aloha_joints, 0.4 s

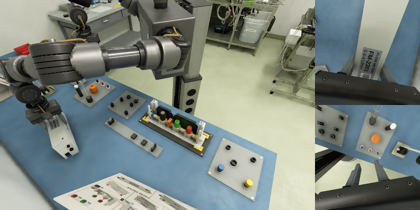R joints 126 10 -105 116 -67 28 -58, 422 -60 213, 0 0 -100, 97 -25 0, 38. L joints 107 22 -122 75 -69 21 -106, 622 256 80, 0 0 -100, 93 36 0, 58. Torso joints 705. Base. Camera 257 763 623, -14 -67 -73, -97 25 -4
[1.859, 0.377, -2.130, 1.307, -1.202, 0.372, -1.847, 0.52, 2.199, 0.171, -1.827, 2.016, -1.166, 0.496, -1.017, 0.34, 0.705, 0.000, 0.000, 0.000]

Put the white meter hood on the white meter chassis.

[1.970, 0.366, -2.118, 1.293, -1.292, 0.464, -1.881, 0.43, 2.199, 0.171, -1.827, 2.017, -1.166, 0.496, -1.017, 0.34, 0.705, 0.000, 0.000, 0.000]
